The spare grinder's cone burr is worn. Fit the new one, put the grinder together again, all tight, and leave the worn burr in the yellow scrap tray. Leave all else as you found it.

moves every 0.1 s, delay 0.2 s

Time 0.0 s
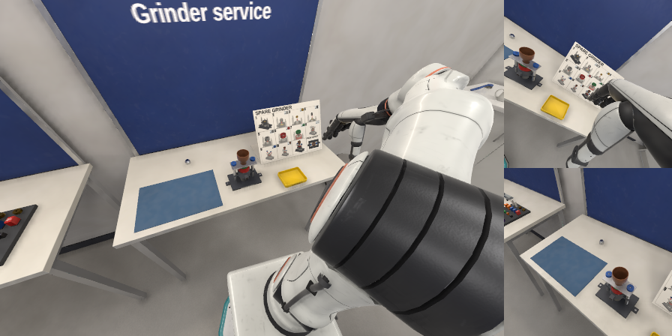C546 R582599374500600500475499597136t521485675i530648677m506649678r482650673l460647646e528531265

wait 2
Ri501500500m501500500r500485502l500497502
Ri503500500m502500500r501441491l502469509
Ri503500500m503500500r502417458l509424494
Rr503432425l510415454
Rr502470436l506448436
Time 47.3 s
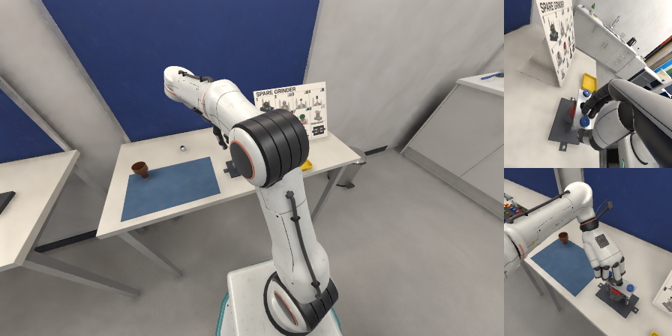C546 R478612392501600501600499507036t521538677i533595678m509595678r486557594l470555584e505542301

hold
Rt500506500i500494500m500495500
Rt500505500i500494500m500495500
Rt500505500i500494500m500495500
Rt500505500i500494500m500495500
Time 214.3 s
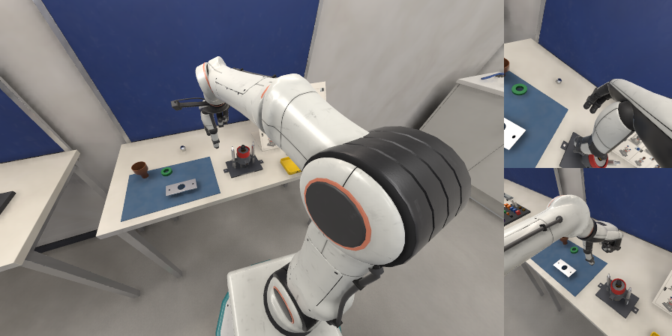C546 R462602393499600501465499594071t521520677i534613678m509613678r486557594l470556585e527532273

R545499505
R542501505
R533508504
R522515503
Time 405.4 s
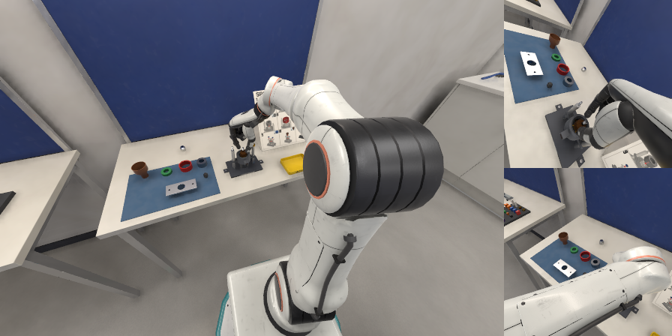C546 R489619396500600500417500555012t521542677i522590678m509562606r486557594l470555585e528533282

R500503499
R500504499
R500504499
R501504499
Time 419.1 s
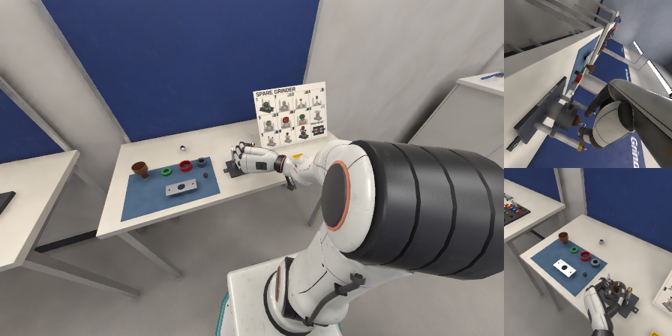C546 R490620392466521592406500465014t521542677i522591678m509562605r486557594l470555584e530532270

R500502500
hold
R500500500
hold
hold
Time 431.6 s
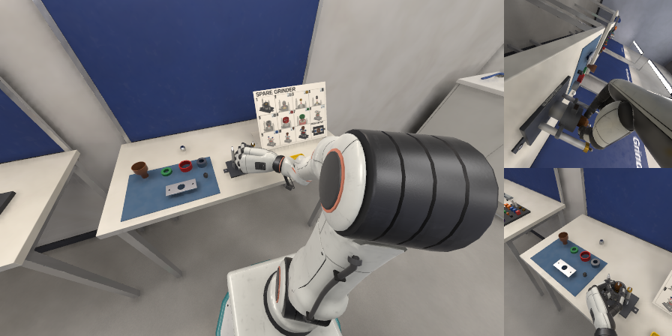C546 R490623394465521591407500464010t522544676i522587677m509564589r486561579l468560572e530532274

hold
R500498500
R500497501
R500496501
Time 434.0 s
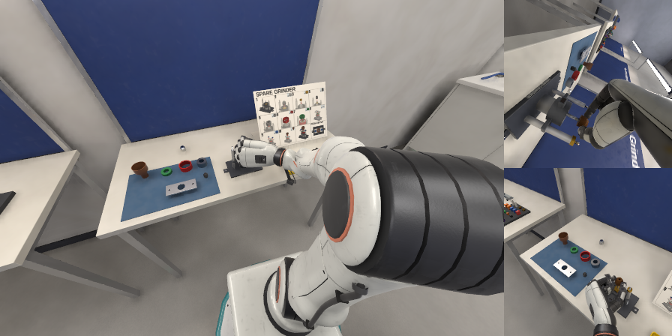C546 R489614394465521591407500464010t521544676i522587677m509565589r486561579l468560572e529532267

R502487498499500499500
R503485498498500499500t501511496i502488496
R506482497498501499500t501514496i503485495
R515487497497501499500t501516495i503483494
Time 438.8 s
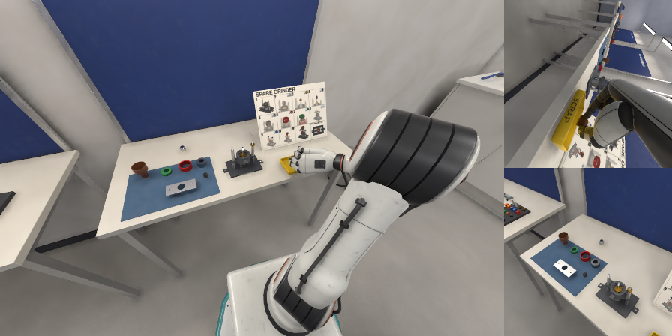C546 R552636397477546586403500475009t522546676i522587678m509565589r486561579l468560572e548537290

R500508500t501523493
R500506500
R500503499
R500502499
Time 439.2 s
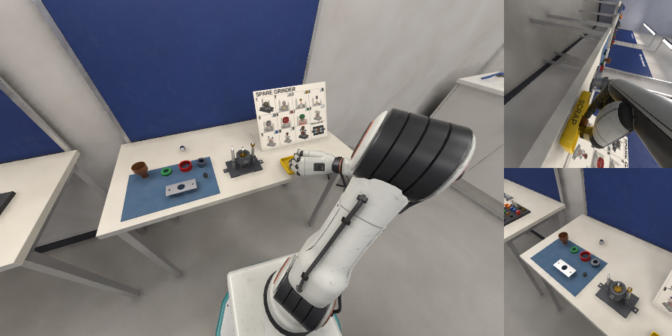C546 R552641397477546586403500475009t522546676i522587678m509565589r486561579l468560572e549538292

hold
hold
hold
Rt501511497i502488497
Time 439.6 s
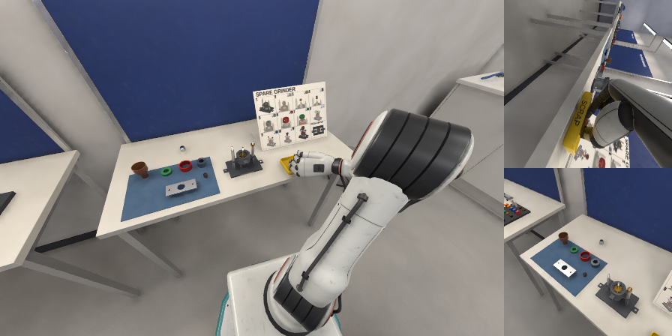C546 R552642397477546586403500475009t521546676i522587678m509565589r486561579l468560572e550538293

R500500500t501500500i500499500
Rt500499500i500501500
Rt500498500i500501500
Rt500498500i500501500
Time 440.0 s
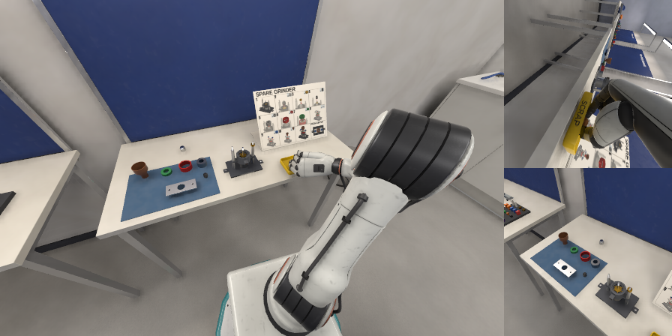C546 R553642397477546586403500475011t521544676i522589678m509565589r486561579l468560572e550538293

Rt500498500i500502500
Rt500492500i499509499m500498506r500498505l501498505
Rt500492500i499509499m500500506l500498504
Ri500506500m500499506r500497509l501497508
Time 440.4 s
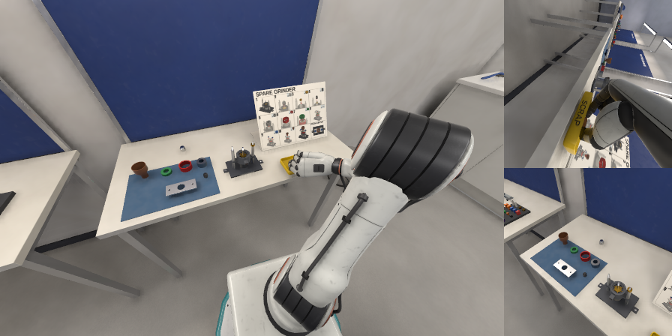C546 R553642397477546586403500475014t521542676i522591678m509564589r486561579l468560572e550538293

Rm500497507r500499505l501499503
Rt501499500m500497507l502497505
Rm500498506r500500503l501498504
Rm500500503l501499505
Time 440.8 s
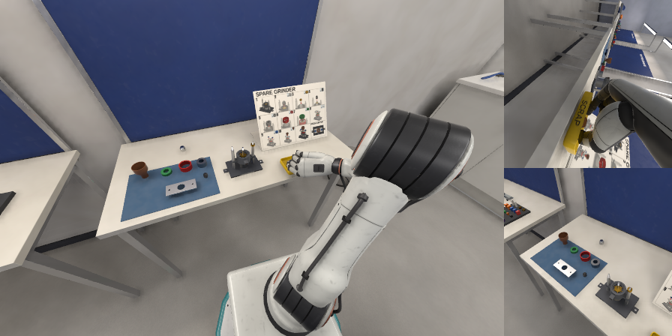C546 R553642397477546586403500475024t521535676i522599678m509561598r486558588l469557579e550538293

Rm500501503r500500503l500500502
Rr500500503l500501502
R499496499m499501502
R499489499m499501502r500499502
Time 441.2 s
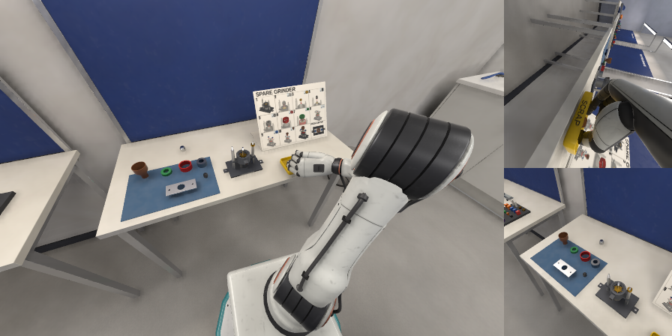C546 R553642397477546586403500475024t521534676i522599678m509560603r486558591l470555584e550538293

R499479498
R500470497
R498465496
R492462497
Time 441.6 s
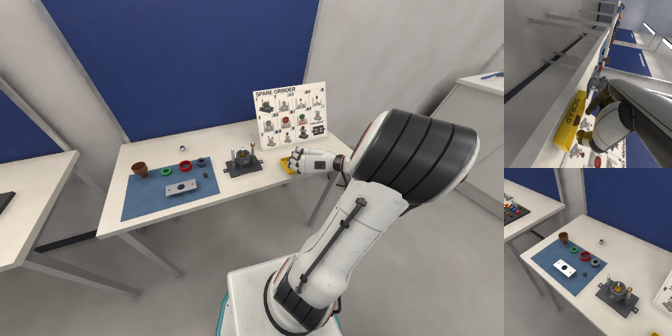C546 R552636397478546586403500475025t522534676i522599678m509562605r486557594l470555585e548537290

R484461498501499500500
R479461498502499500500
R476464498502500501500
R474465498502500501500
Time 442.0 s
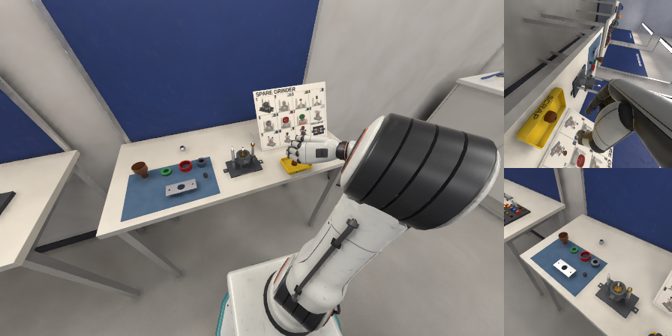C546 R549621396478546586403500475025t521534676i522599678m509562605r486557594l470555585e540534281

R471468497502499501500
R467473497502499501500
R463479497502499501500
R460483496502499501500
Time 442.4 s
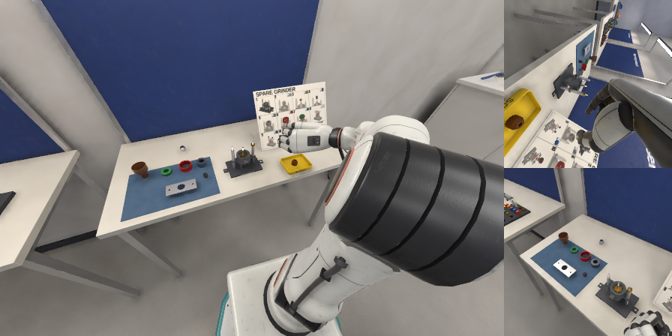C546 R536605395478544587403500475025t521534676i522599678m509562605r486557594l470555585e531532270

R459488495502500501500
R457491496503500501500
R457494496
R457494496502499501500
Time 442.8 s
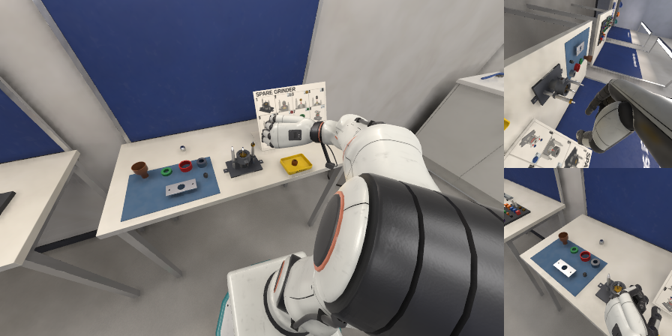C546 R519598394478542588403501476025t522534676i522599678m509562605r486557594l470555585e525532259

R458493497
R459494497502498501500
R457496497
R457499497502499502500
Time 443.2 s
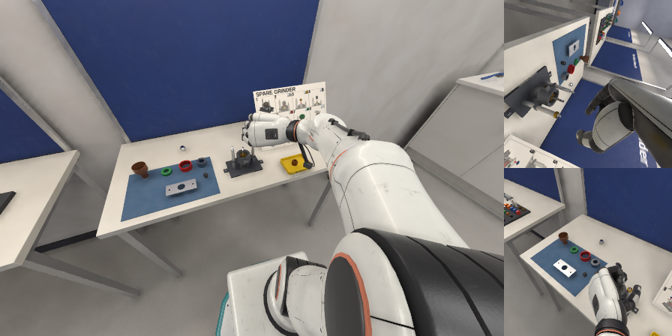C546 R500595393478540589403501476025t521534676i522599678m509562605r486557594l470555585e525534249

R456501497
R457503496
R457505497
R458506497502498501500
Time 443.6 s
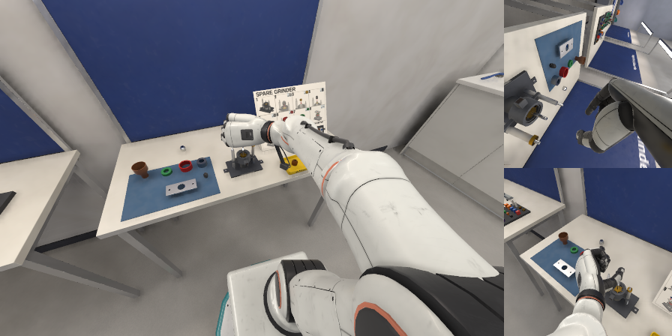C546 R481595392478538590403500476025t521534676i522599678m509562605r486557594l470555585e530535245

R457507498
R457507498502499501500
R459507498
R465506497
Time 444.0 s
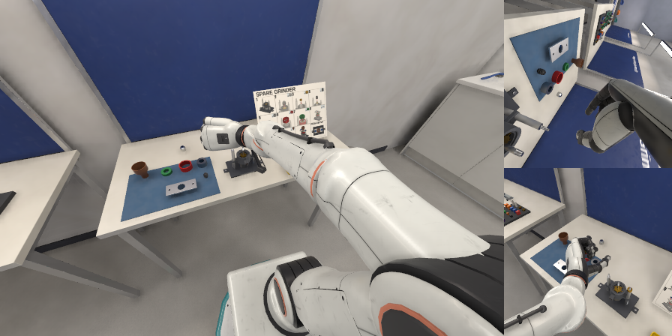C546 R462597391477536590403500475025t521534676i522599678m509562605r486557594l470555585e535534248

R473505498
R482504498
R491502499
R497501500
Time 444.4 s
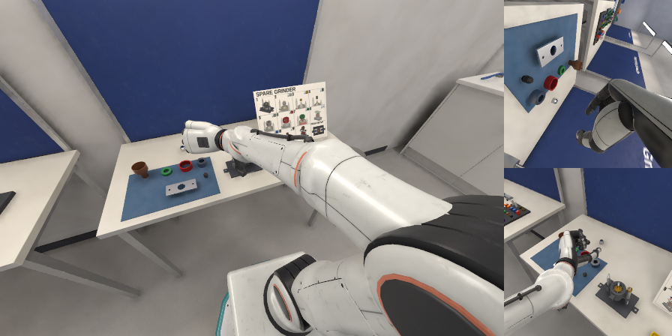C546 R448599390477536591403500476025t522534676i522599678m509562605r486557594l470555585e536533254

R500500500501499500500
hold
hold
R500500501
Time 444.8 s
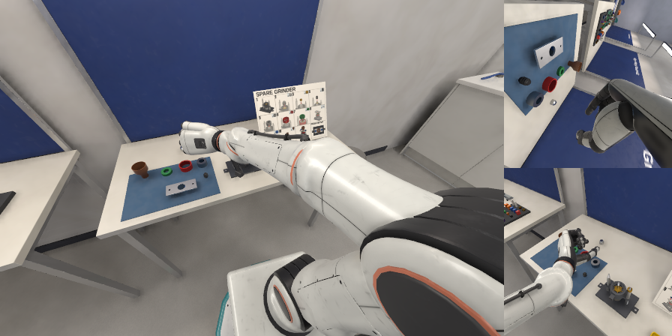C546 R446600390476535591403500475025t521534676i522599678m509562605r486557594l470555585e536533255

R500499504500501501500
R501496508499503501500
R501493514499504502500
R501491520498506503500
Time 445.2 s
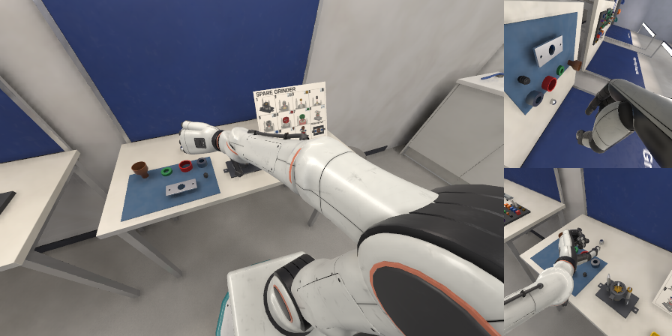C546 R446600391477535591403500475025t521534676i522599678m509562605r486557594l470555585e535533256

R501490525497508503500
R501489529497510503500
R501489532497512504500
R502488535496513505500
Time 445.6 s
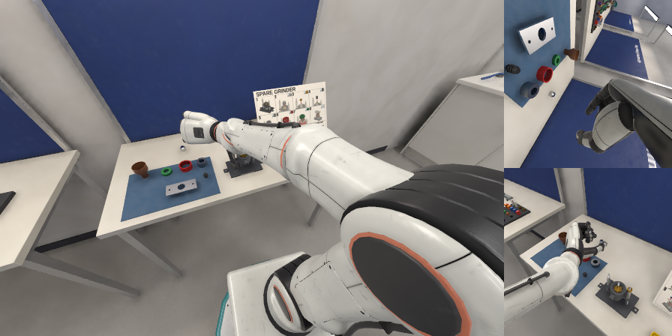C546 R447596401485538591401495486025t522534676i522599678m509562605r486557594l470555585e533532261

R502489537495513506500
R501491538493514507500
R500494537492515506500
R499496535491515506500
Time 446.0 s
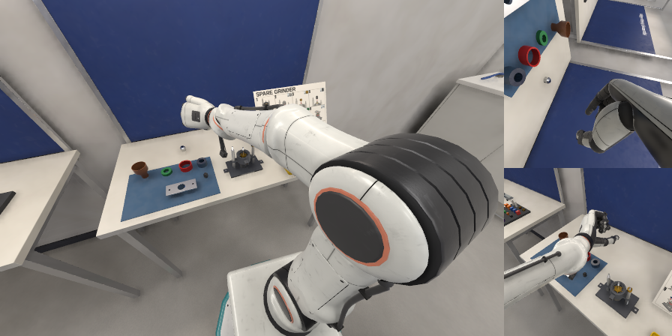C546 R448593414498543590401488503025t521534676i522599678m509562605r486557594l470555585e528532270

R497500533490515507500
R495503531489514508500
R493505527488513508500
R490508522486513508500
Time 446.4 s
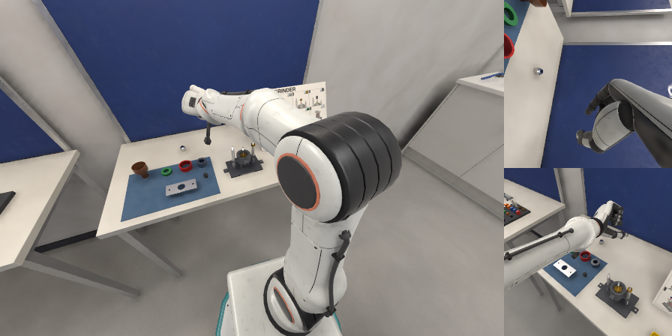C546 R447594430514559580407481531025t522534676i522599678m509562605r486557594l470555585e521534283

R486513517485512508500
R481517512485510509500
R478519507485509509500
R476519502485508508500
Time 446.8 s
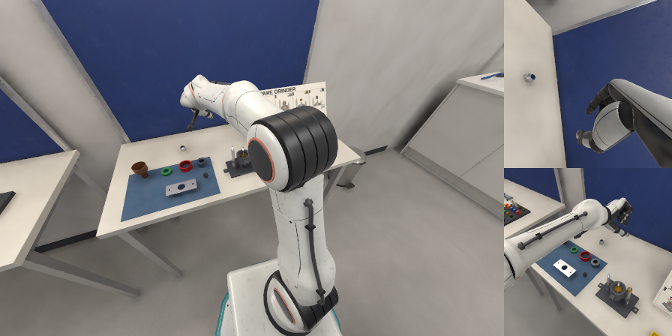C546 R442600438520575563416480550025t522534676i522599678m509562605r486557594l470555585e513538296

R473519497484506508500
R471518494485504508500
R471517491485503508500
R473515489486503507500
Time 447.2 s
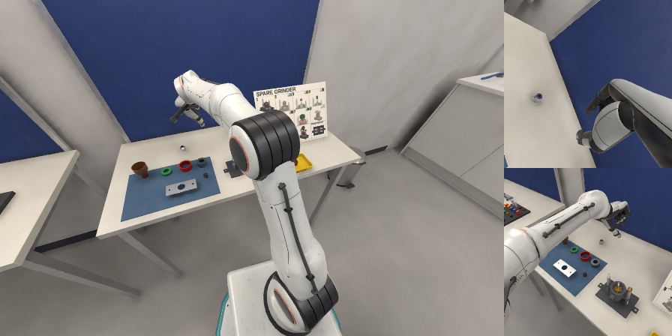C546 R428614439515592537426486566025t522534676i522599678m509562605r486557594l470555585e503548309

R474513488486502507500
R475511487488501506500
R478509488489500506500
R481507488491500505500
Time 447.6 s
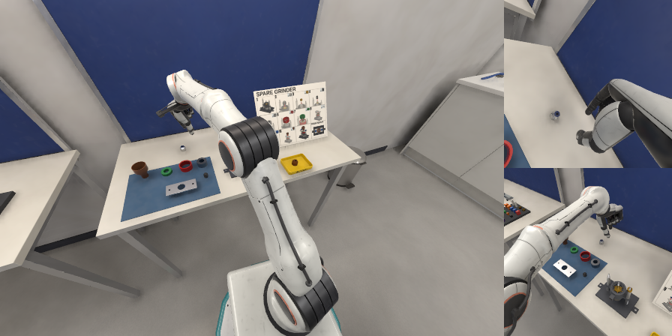C546 R415621433507598516430494571025t522534676i522599678m509562605r486557594l470555585e497556316

R486505491492500504500
R489503492494500504500
R493502495496500503500
R497500496
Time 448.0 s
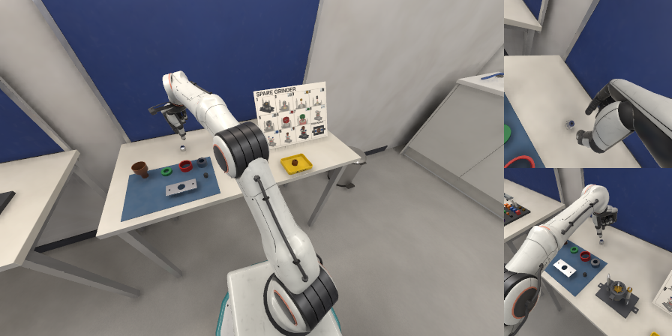C546 R407624427501600503430499571025t522534676i522599678m509562605r486557594l470555585e493561321

hold
hold
hold
hold
hold
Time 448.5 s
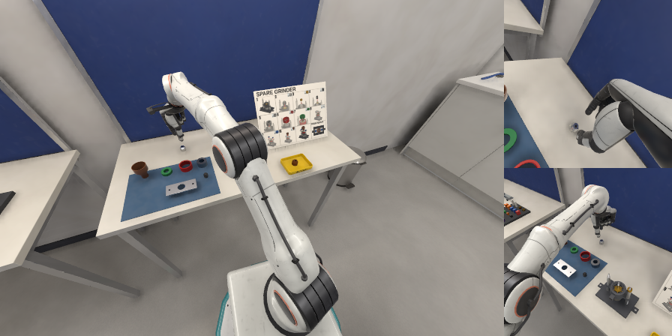C546 R405625426500600500430499571025t522534676i522599678m509562605r486557594l470555585e492562321

R502498500
R503498499
hold
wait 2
Rt500497501i500504501m500500502
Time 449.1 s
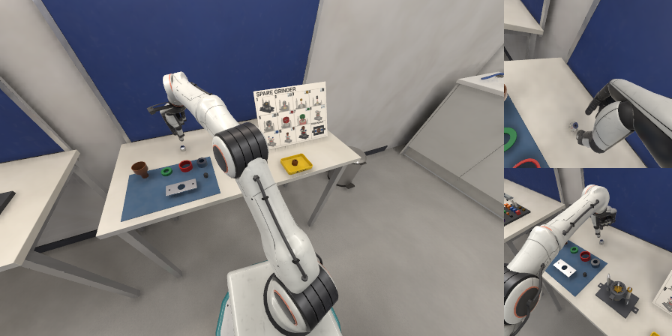C546 R405625426500600500430499571025t522534676i522599678m509562605r486557594l470555585e492562321

Rt499485503i501518503m499499519
Rt500468502i502532502m498521551
Rt500459499i505536499m498567566
Rt501466496i510529496m499582547
Ri509516496m502554517
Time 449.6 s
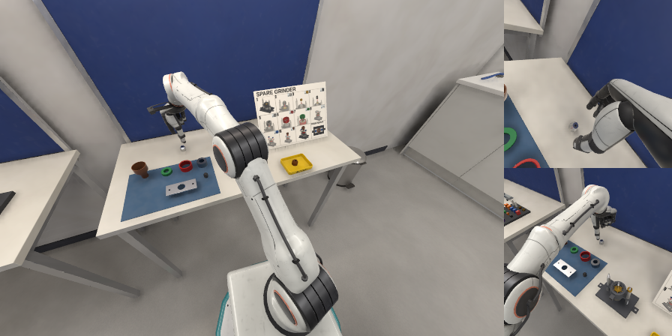C546 R405625426500600500430499571052t521518679i523619681m508563631r486557594l470555585e492562321

Rm503528501
Ri502503499
Rt500501500i501502499m501504499
R501500500m500499500
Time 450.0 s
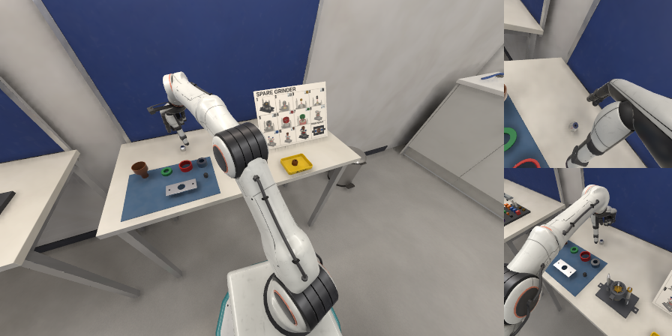C546 R405625426500600500430499571136t522484675i533643679m509645678r486557594l470555585e492562321

R501502500t500505501m500499500
R500505501t500509501i500501498m500495500
R500506501t500509501i501501498m500494500
R500508502t499511500i500494499m500489500
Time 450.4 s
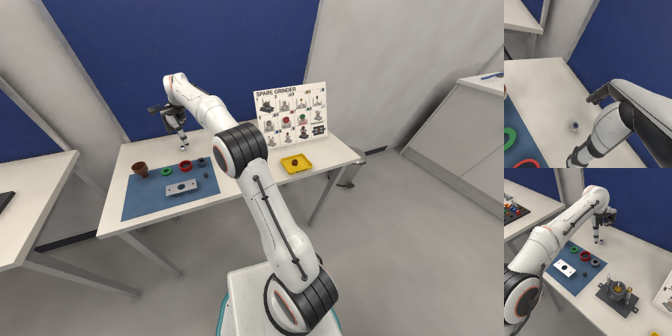C546 R405626426500600500430499571134t522488676i533640680m509647678r486557594l470555585e492562321

R500510502t499511500i500489500m500488500
R499511503t500512500i500488500m500488500
R499510503t500513500i500489500m500488500
R500509502t500512500i500489500m500488500
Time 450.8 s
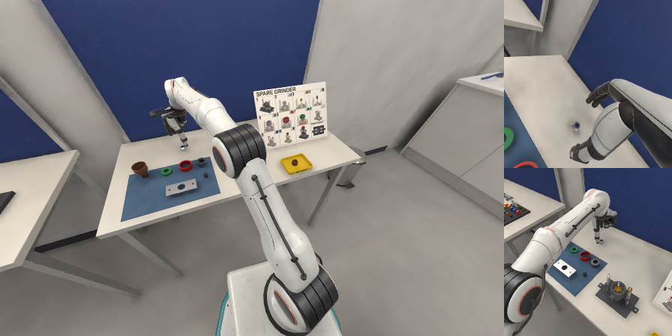C546 R404630427500600500430500571108t521503677i533632678m509633678r486557594l470555585e491564323

R501510502t500511500i500489500m500488500
R501511501t500510500i500489500m500488500
R500511500t500510500i500489500m500488500
R500510500t500509500i500488500m500488500
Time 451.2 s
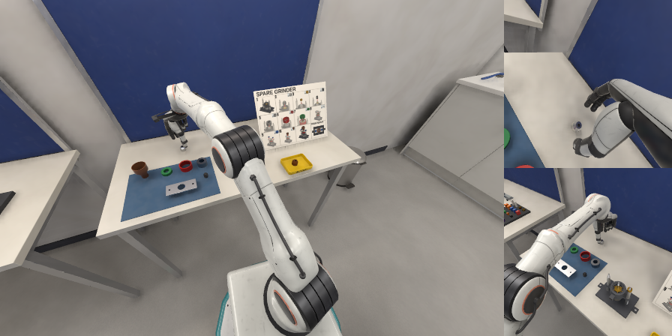C546 R404635429500600500430500571078t521518677i533618678m509617678r486557594l470555585e491565324

R501510499t500509500i500489500m500495500
R502510499t500508500i500494500m500495500
R502508499t500502500i500494500m500495500
R502506499t500503500
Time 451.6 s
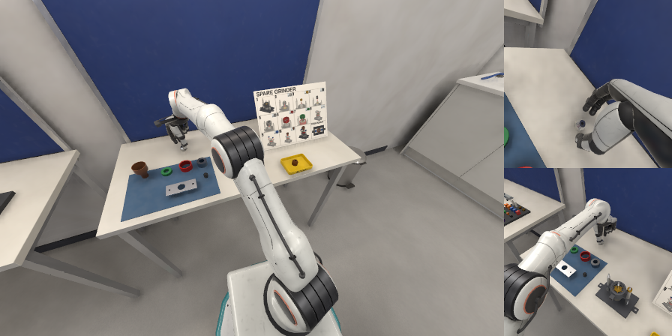C546 R404640429500600500430500571053t521529677i533603678m509605678r486557594l470555585e490566324

R501503500t500499500i500499500m500499500
R501501500t500508499i500496499m500497499r500501498l500500498
Rt500503500i500499500m500498500r500501500l501500500
Rt500507499i500495499m500496499r500500499l500500499
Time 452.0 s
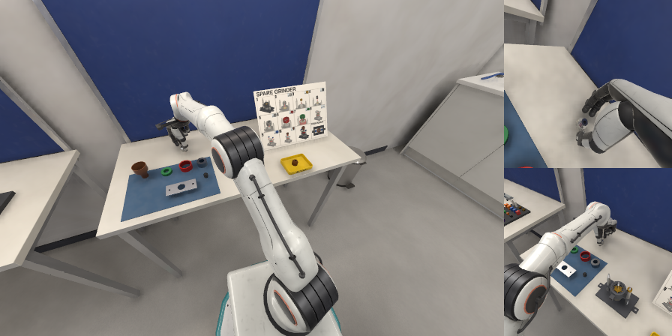C546 R404643429500600500430499571047t521532677i533599678m509601678r486557594l470555585e490566324

Rt500498500i500501500m500500501r500500501l500500501
R501498499t500498500
Rm500501501r500500501
hold
hold
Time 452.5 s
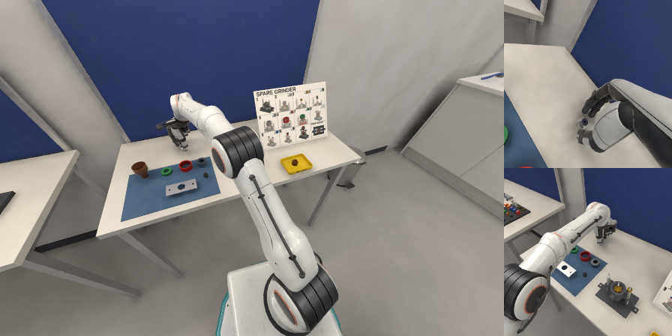C546 R404643429500600500430499571041t521536676i533597678m509599678r486557593l470555585e490566324

R501502500t500501500m500499499
R501504500t500506499i500498500m500496499r500500498l501500498
R501506500t500503500i500499500m500498499r500500499l501500500
R501505500t501510498i500495499m500495499r500500497l500500497
R501503500t500497501i500501501m500501501r500500501l500500501
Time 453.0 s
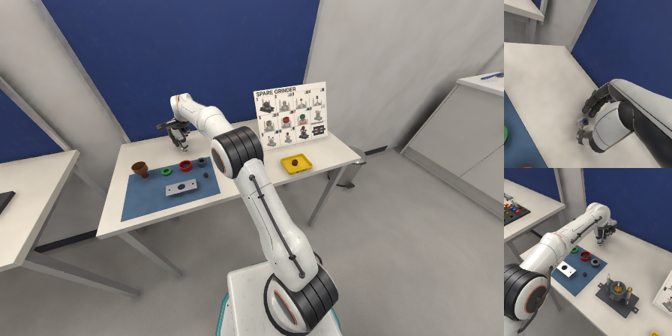C546 R404644429500600500430499571039t521536676i533597678m509597678r486557593l470555584e490567325

Ri500501501m500502501
hold
hold
Rt500505500i500493500m500495500
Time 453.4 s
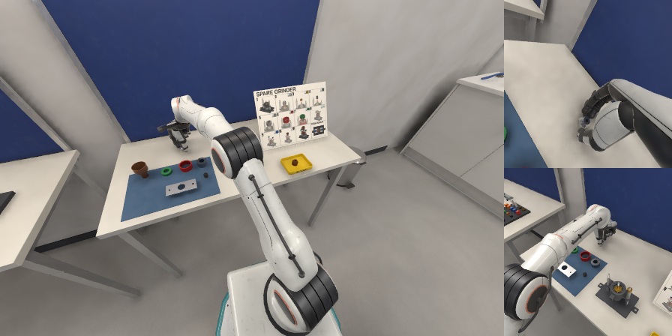C546 R404646429500600500430499571037t521538676i533597678m509596678r486557593l470555584e490567325

Rt500506500
Ri500493500m500495500
Rt500505500i500493500m500495500
Rt500504500i500493500m500495500
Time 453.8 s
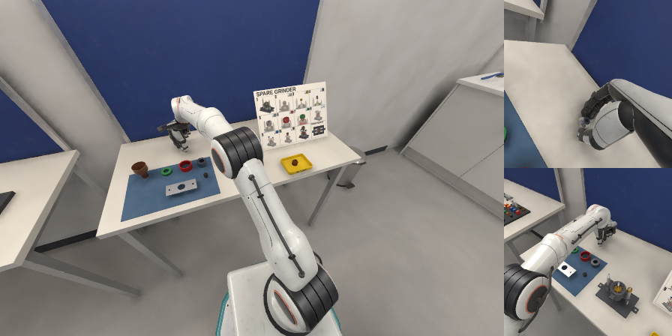C546 R404646429500600500430499571029t521541677i533591679m509592678r486557594l470555585e490567325

Rt500499500i500498499m500495500
Rm500495500
Rm500495500
Rt501509498i499494499m500498499r500500499l500500499
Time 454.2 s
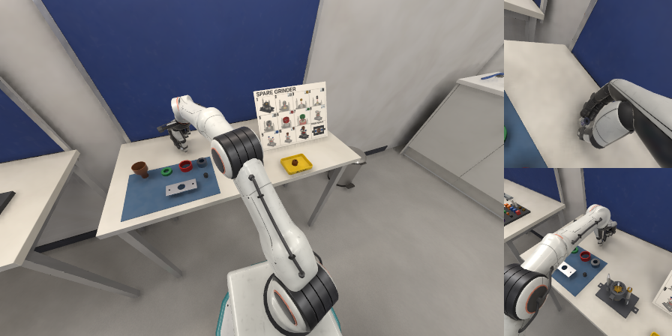C546 R404646429500600500430499571024t521541677i534587679m509587678r486557594l470555585e490567325

Rt501516496i499491498m500497497r500500496l501500496
Rt501512497i499494499m500499498
Rt501513497i499493498m500497498r500500496l501501496
R501497500t501514497i499492498m500495498r500500496l501501496
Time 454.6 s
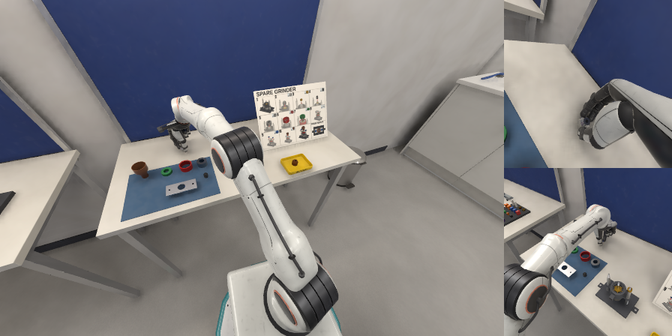C546 R404646429500600500430499571021t521543676i534585678m509585677r486557591l470556582e490567325

R501495500r500500496
R501493499r500501496l500501497
R501491499i498491497r500501496l500501497
R501490499
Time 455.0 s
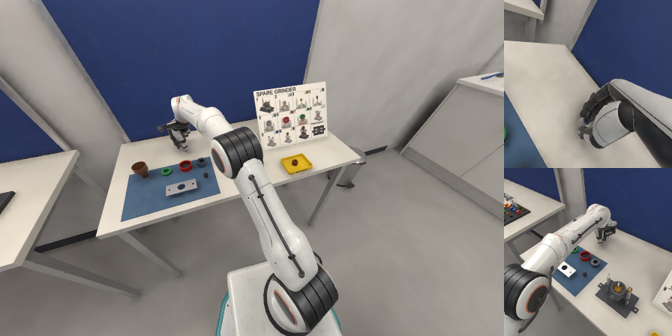C546 R404645429500600500430499571020t521544677i535585679m509586677r486557586l471557578e490567325

R501490499r499501496l500501497
R500491499t502515496i498491497m499494498
R500493500t502517495i498490496m499493497r499502498
R501495500t502519494i498489496m500492497r500502499l500501499
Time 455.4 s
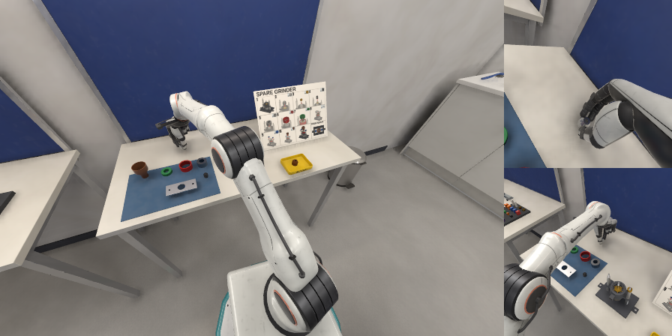C546 R404642429499600500430499571020t521544677i534585678m509586677r486558582l470558574e490566325

R502496499m500493497r500502499
Rr500502499
hold
hold
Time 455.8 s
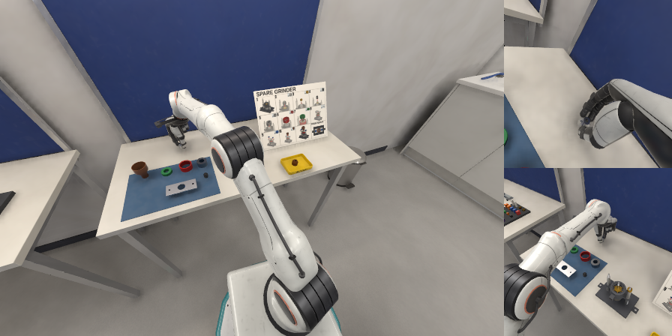C546 R404640429500600500430499571019t521544676i535585678m509585677r486560580l469559573e490566324

R502493499
R503487498500499500500
R505479497
R505474497500499500500
R506469498
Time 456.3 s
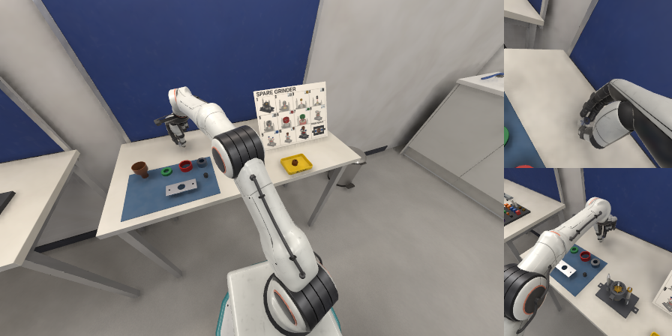C546 R404638429500600500429499571019t521544676i535585678m509585677r486561580l469559572e491566324

R508467498499498500500
R513467495
R518471493500498500500
R523478490500498500500
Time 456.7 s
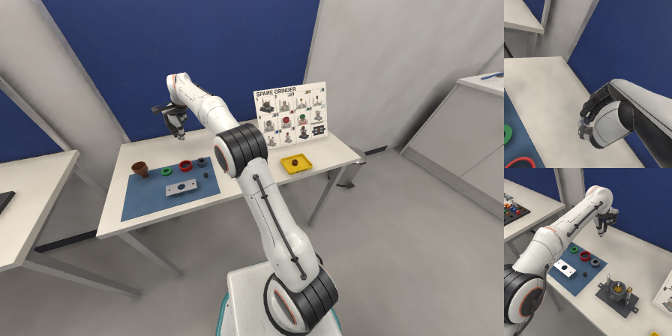C546 R407624428499600500428499569019t521544676i535585678m509585677r486561580l469559572e492564323

R528484489499498500500
R530488488499498500500t503518495i497488496
R531490487500498500500
R531491487500498500500
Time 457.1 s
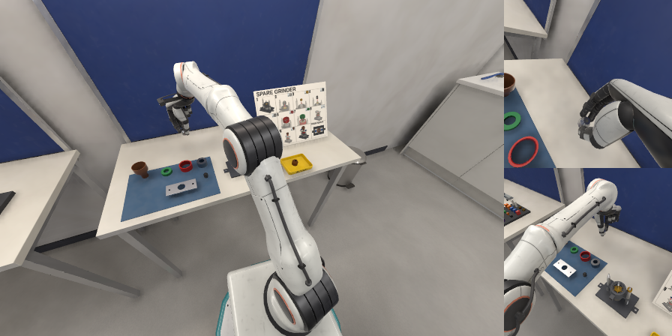C546 R415617424499600500426499568019t521544676i535585678m509585677r486561580l469559572e499556318

R531491487499498499500
R531492488499498499500
R531492487499498500500
R532491487499498500500
